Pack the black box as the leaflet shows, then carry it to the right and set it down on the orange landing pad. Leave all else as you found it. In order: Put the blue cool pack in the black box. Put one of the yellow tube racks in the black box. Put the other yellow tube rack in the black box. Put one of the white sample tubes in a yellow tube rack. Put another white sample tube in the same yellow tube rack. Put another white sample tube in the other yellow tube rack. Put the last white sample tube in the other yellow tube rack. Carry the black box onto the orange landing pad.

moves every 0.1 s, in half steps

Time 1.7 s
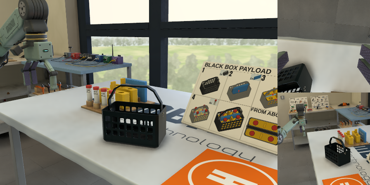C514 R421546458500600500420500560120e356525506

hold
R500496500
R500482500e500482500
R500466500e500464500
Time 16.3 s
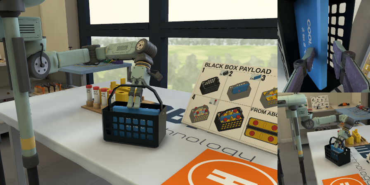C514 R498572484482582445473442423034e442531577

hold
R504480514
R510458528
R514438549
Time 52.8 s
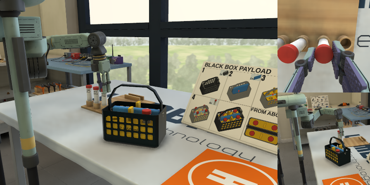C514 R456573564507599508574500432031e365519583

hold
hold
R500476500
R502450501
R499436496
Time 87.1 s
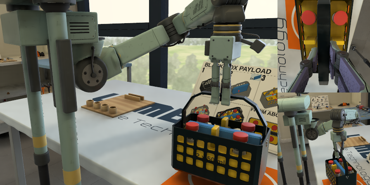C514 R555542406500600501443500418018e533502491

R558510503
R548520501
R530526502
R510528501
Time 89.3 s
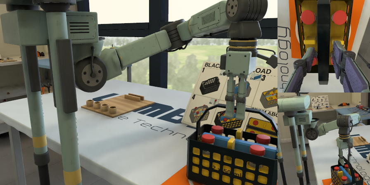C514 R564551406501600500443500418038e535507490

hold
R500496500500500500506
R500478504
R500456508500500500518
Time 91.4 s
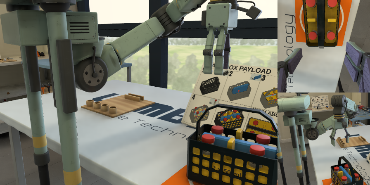C514 R553524412501600500443500418080e527493493

done
